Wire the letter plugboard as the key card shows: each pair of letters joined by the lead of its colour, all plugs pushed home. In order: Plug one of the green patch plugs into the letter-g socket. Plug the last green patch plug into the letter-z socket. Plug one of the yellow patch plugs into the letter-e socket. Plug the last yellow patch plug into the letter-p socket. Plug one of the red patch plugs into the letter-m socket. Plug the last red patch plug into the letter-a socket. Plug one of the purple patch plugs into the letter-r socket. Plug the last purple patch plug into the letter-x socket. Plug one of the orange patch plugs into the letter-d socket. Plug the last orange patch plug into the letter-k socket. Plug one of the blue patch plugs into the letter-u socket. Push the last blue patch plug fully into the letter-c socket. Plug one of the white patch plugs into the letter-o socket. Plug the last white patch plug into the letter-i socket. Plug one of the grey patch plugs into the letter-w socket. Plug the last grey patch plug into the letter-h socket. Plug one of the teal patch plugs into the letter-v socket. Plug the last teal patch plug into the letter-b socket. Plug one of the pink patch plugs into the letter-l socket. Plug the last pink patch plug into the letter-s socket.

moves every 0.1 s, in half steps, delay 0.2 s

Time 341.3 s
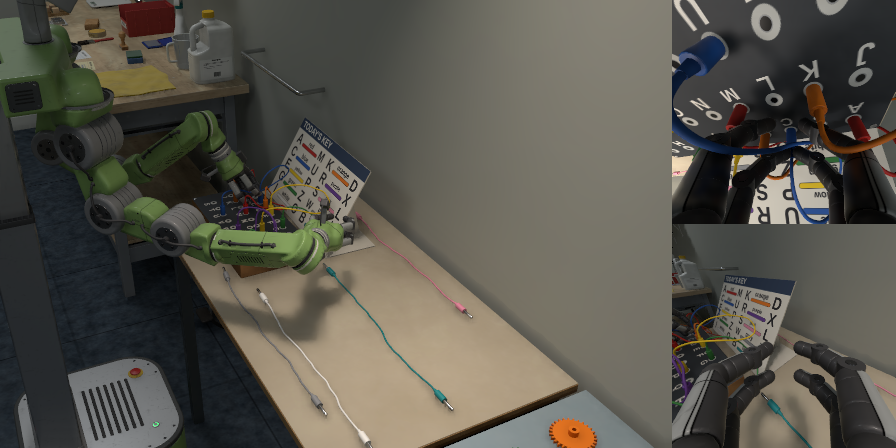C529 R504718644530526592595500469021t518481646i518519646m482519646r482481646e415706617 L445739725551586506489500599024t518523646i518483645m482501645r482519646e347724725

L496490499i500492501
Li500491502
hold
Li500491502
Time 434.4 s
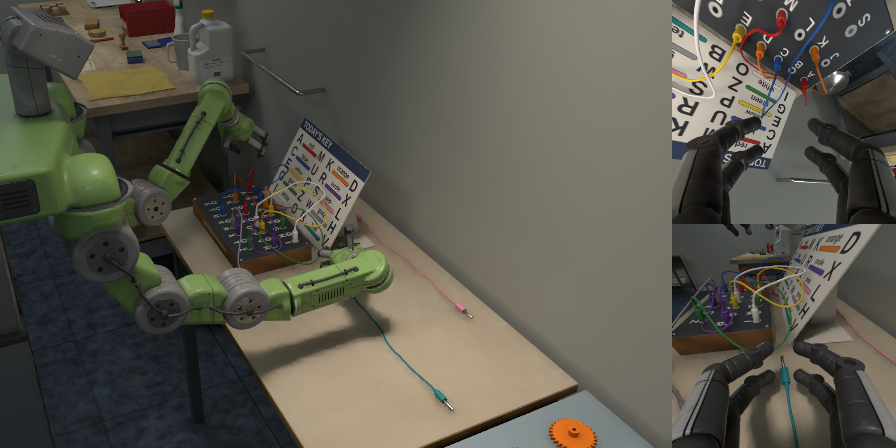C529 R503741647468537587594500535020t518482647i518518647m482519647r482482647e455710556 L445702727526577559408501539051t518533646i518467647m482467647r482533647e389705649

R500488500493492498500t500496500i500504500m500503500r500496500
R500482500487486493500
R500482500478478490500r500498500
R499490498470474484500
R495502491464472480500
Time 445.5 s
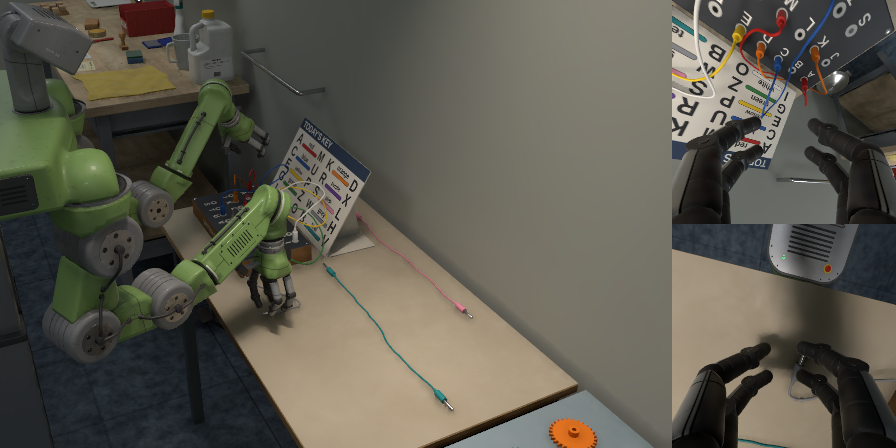C529 R467746604498600497441501581027t518478647i518522646m482522647r482478647e420704550 L445702727526577559408501539051t518533646i518467647m482467647r482533647e390707650

R500532515502522499500
R499526503
R499518496
R499510496
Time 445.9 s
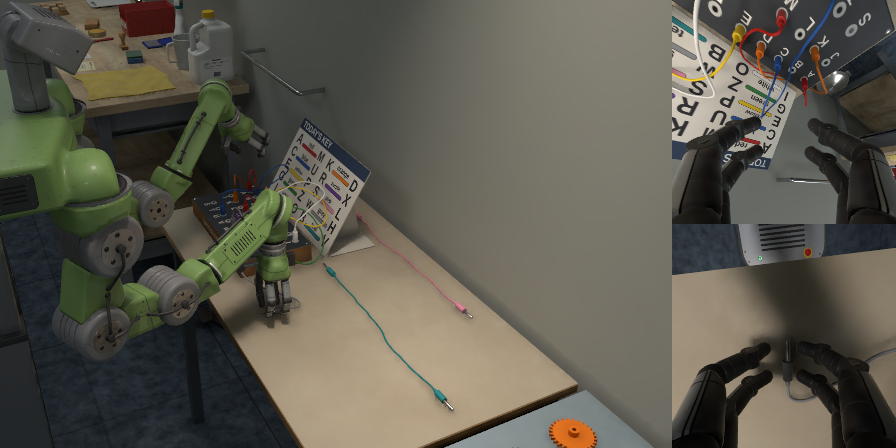C529 R467754610497600498463501593027t518478647i518522646m482522647r482478647e421706552 L445702727526577559408501539051t518533646i518467647m482467647r482533647e390707650

hold
hold
R498500501t500505500i500495500m500495500r500505500
R497500503
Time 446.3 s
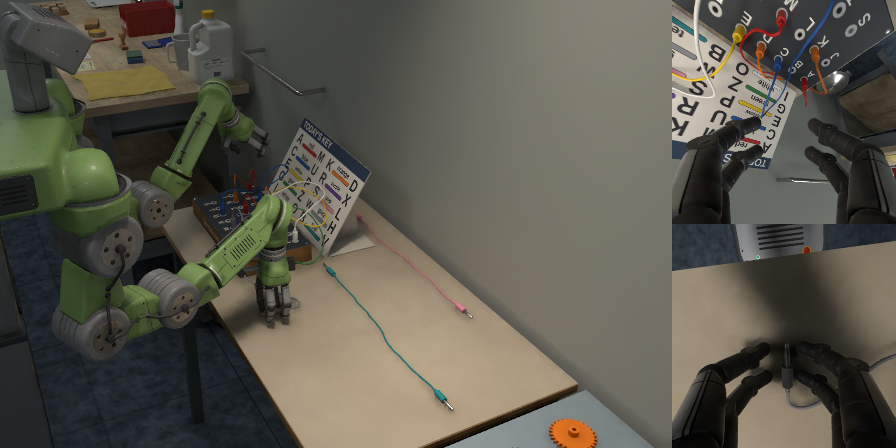C529 R467755610497600498462500593027t518478647i518522646m482522647r482478647e421707552 L445702727526577559408501539051t518533646i518467647m482467647r482533647e390707650

Rt500505500i500495500m500495500r500505500
Rt500505500i500495500m500495500r500505500
Rt500505500i500495500m500495500r500505500
Rt500505500i500495500m500495500r500505500
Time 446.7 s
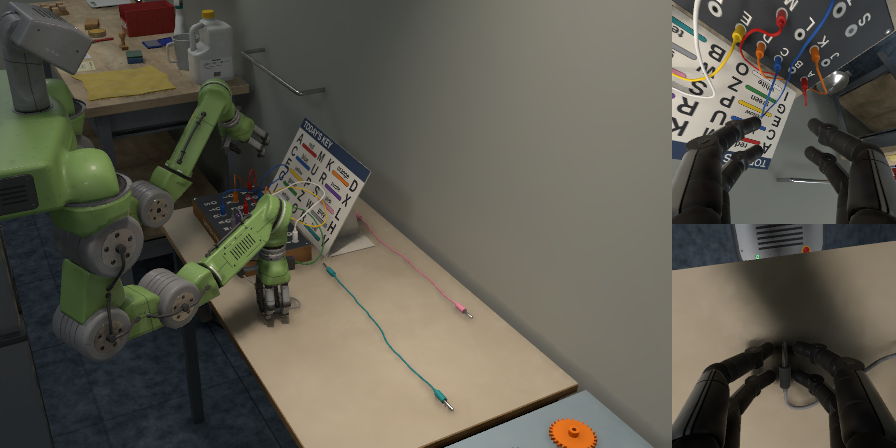C529 R467755610497600498462500593017t518484647i518517646m482517647r482483647e421707552 L445702727526577559408501539051t518533646i518467647m482467647r482533647e390707650

Rt500505500i500495500m500495500r500505500
Rt500505500i500495500m500499500r500501500
R499500498t500505500i500495500
Rt500501500i500499500m500498499r500503499
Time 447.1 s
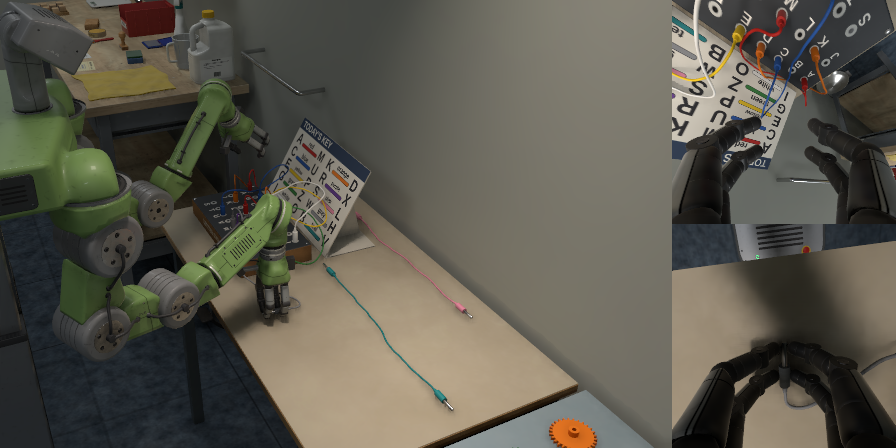C529 R467755610497600498462500593004t518490647i518511647m482514647r482487647e421707552 L445702727526577559408501539051t518533646i518467647m482467647r482533647e390707650

Rt500505497i500491496m500489496r500511496
Rt500511494i500483491m500481492r500519492
R499498496500494500500t500515492i500479489m500476489r500523489
R499498492499486498500t500511494m500477489
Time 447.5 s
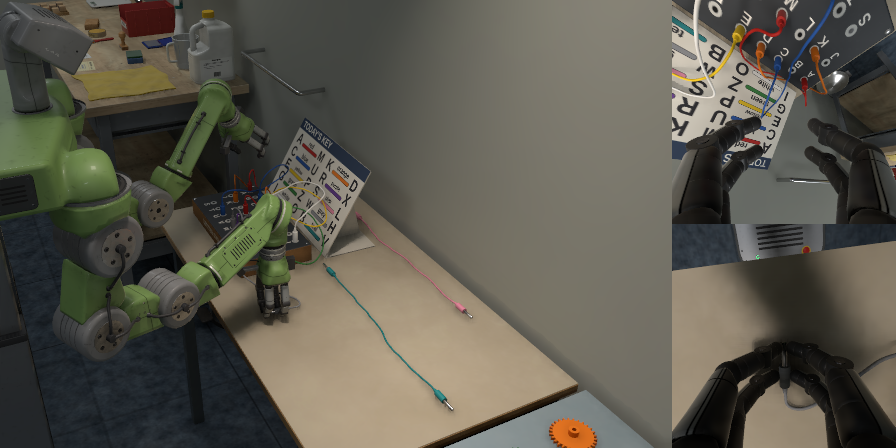C529 R467755610497600498462501593000t518493646i518508646m482513647r482488647e421707552 L445702727526577559408501539051t518533646i518467647m482467647r482533647e390707650

R500496487501476497500
R499494484502466499500
R499494477502456499500
R502496472499450498500
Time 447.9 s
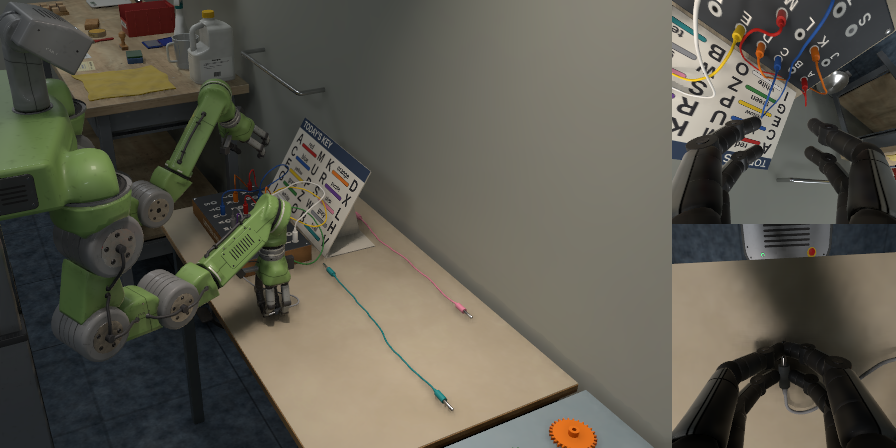C529 R467755609498600498450501587000t518495645i518505645m482512646r482488647e420708551 L445702727526577559408501539051t518533646i518467647m482467647r482533647e390707650

R503496470499446498500
R502496472500446500500
R502496472500446500500
R503498470500446500500
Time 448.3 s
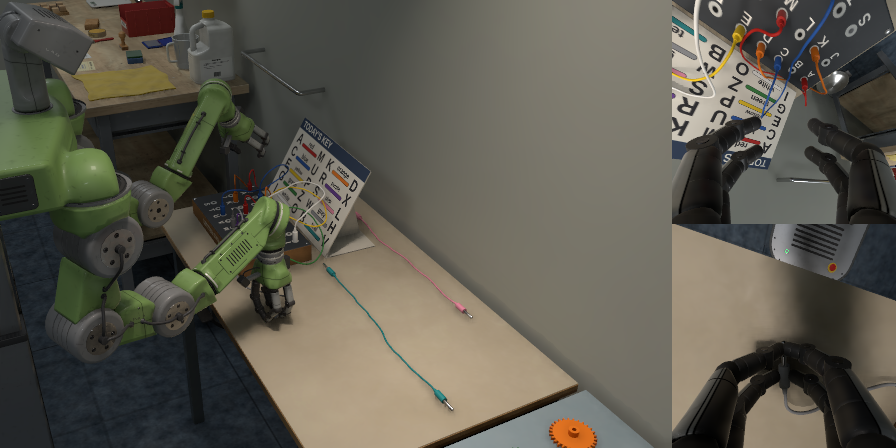C529 R467754603500600498422501562000t518495645i518505645m482512646r482488647e418710547 L445702727526577559408501539051t518533646i518467647m482467647r482533647e390707650

R503500470502446499500e493504483
R504500467500448500500e493502483
R506500467500448500500e493504485
R506500467500446500500e493504485
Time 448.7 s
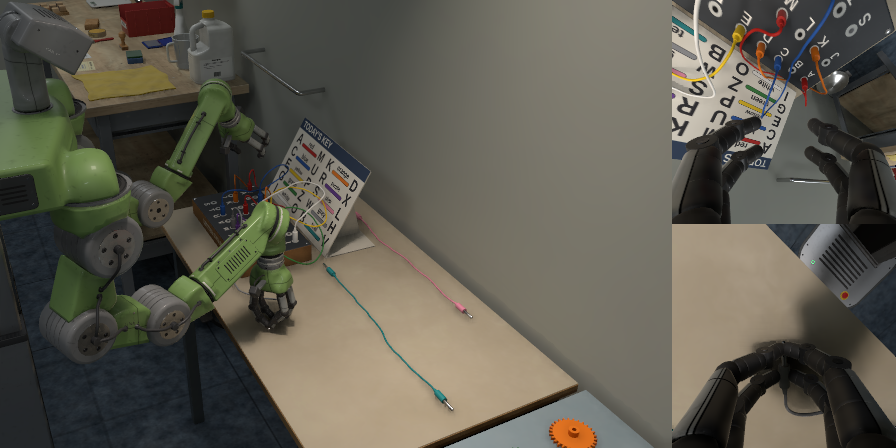C529 R468754597500600499403501526000t518495645i518505645m482512646r482488647e416712543 L445702727526577559408501539051t518533646i518467647m482467647r482533647e390707650

R507500464500446500500e492504482
R507502462500448500500e490504482
R506504465500460500500e491504486
R505504469500474500500e494504489
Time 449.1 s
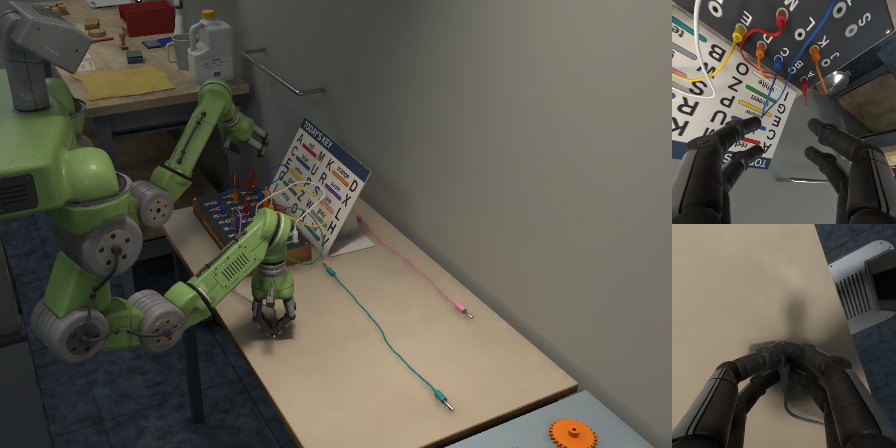C529 R470754590500600500401500487000t518495645i518505645m482512646r482488647e414713539 L445702727526577559408501539051t518533646i518467647m482467647r482533647e390707650

R505502475500486500500e495502491
R503502482499494498500
hold
hold
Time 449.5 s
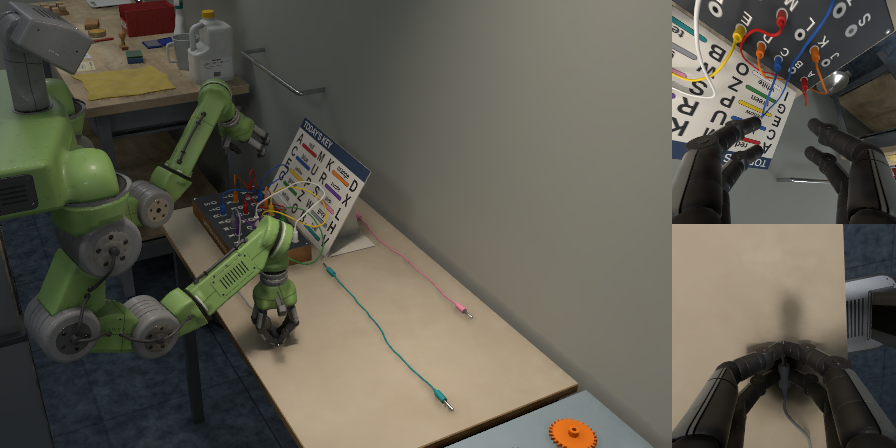C529 R471755584500600500405500469000t518495645i518505645m482512646r482488647e413714537 L445702727526577559408501539051t518533646i518467647m482467647r482533647e390707650

R499500498
hold
R499500498500498500500
R499500496500486500500
R500500494500474500500
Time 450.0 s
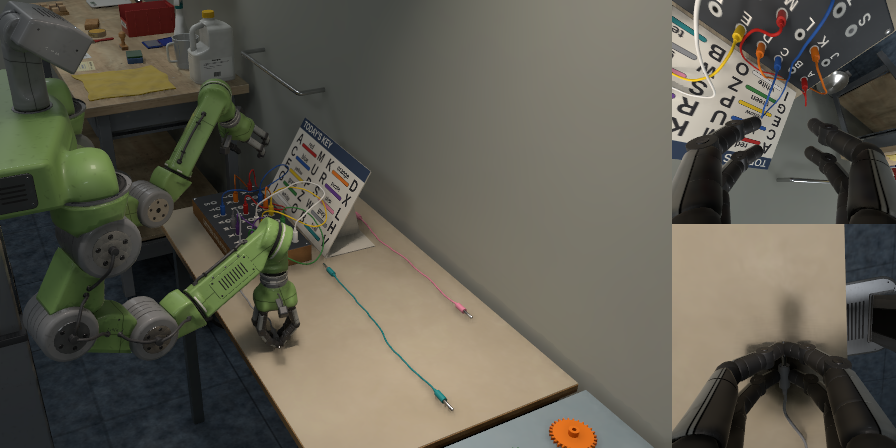C529 R471755584501600500405501469000t518495645i518505645m482512646r482488647e413714537 L445702727526577559408501539051t518533646i518467647m482467647r482533647e390707650

R502500493500466500500
R502500493498462501500e502496499 Le500502500
R500500494500464500500
R498500494500470500500
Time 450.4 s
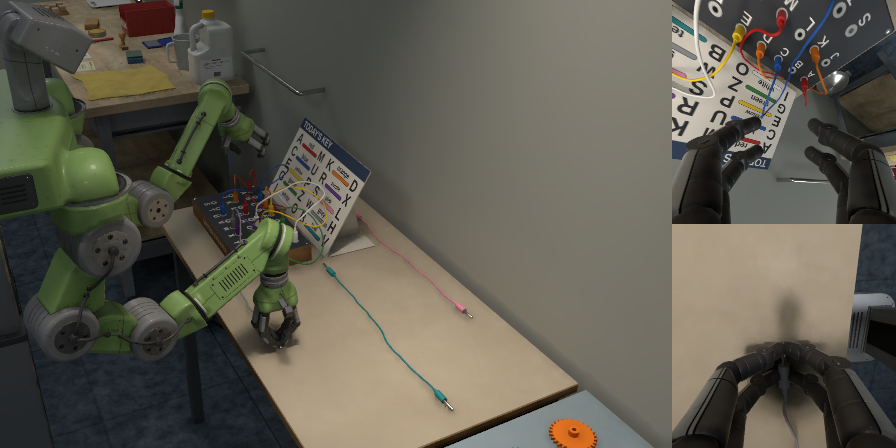C529 R471755583501600500413501450000t518495645i518505645m482512646r482488647e413714537 L445702727526577559408501539051t518533646i518467647m482467647r482533647e390707650

R499500496500482500500
hold
R499500498
hold
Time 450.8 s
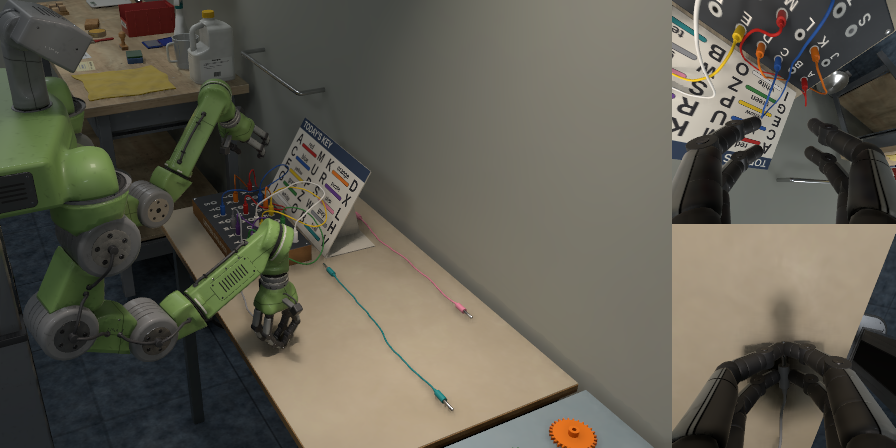C529 R472755582501600500424500435000t518495645i518505645m482512646r482488647e413714537 L445702727526577559408501539051t518533646i518467647m482467647r482533647e390707650

Ri500484491m500479489 Lt500498500i500503500m500503500r500497500
Rt501505497i500491495m500486493r500515493 Lt500492500i500508500m500509500r500492500
Rt501493500i500505500m500500498r500501498 Lt500488500i500512500m500512500r500488500
Rt500484501i500515501m500509500r500491499 Lt500488500i500512500m500511500r500489500
Rt500484502i500517503m500510501r500490500 Lt500497500i500506499m500506499r500494499
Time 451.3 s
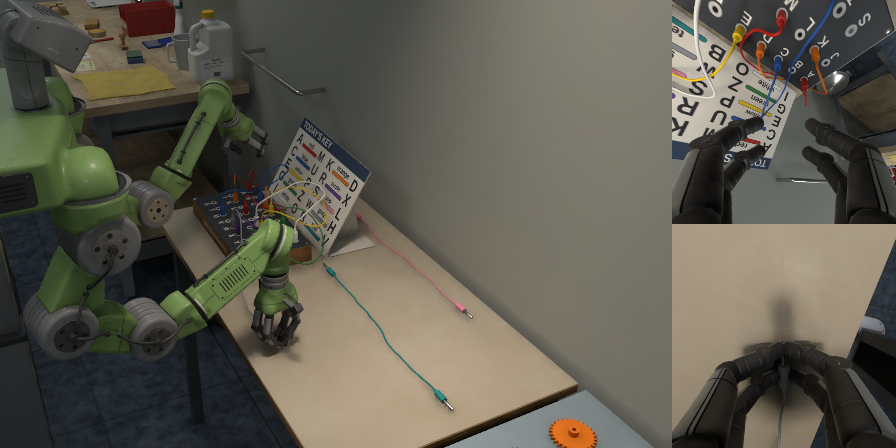C529 R472755582501600500424500435000t519494644i518505644m482512646r482487647e413714537 L445702727526577559408501539036t518526646i518474647m482475647r482526647e390707650

Ri500512502m500509501r500490501 Lt500499500i500501500m500502500r500499500
Rm500504501r500496501 Lt500498499i500503499m500504499r500497499
Rm500501500 Lt500491498i500511497m500511497r500489497
Lt500499500i500501500m500501500r500499500
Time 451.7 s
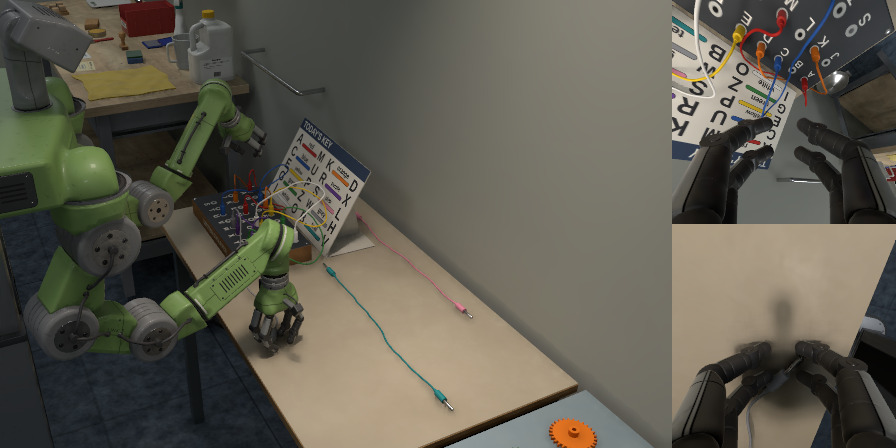C529 R472755582501600500424500435027t519478646i518521647m482522647r482477647e413715537 L445702727526577559408501539025t518520646i518480646m482481646r482520646e390707650

Rr500501500 Lt500496499i500507498m500507498r500493498
L501498496t500503502i500496502m500495502r500504502
L508498481500498500500t500502501
L519500460
